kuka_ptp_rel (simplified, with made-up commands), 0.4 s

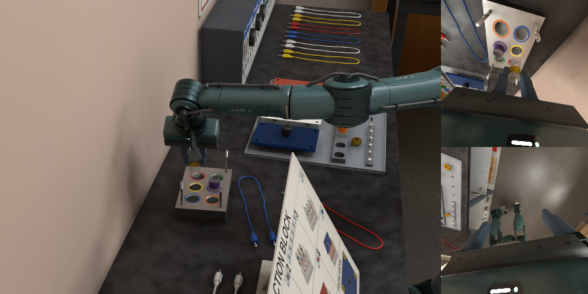R joints 107 41 -70 106 -67 115 -107, 382 -165 327, 0 0 -100, 0 -100 0, 110. L joints 65 96 -77 41 125 -81 95, 272 757 113, 36 -18 -91, 45 89 0, 24. Torso joints 407. Base. Camera -882 1143 889, 79 -31 -52, -35 -94 2

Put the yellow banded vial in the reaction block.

R: PTP_REL {A1 0.01, A2 -0.06, A3 -0.02, A4 -0.04, A5 -0.01, A6 0.00, A7 0.02}
L: PTP_REL {A1 -3.48, A2 -2.21, A3 -7.66, A4 -1.98, A5 9.54, A6 5.53, A7 -4.55}
L: GRIP(19.1)
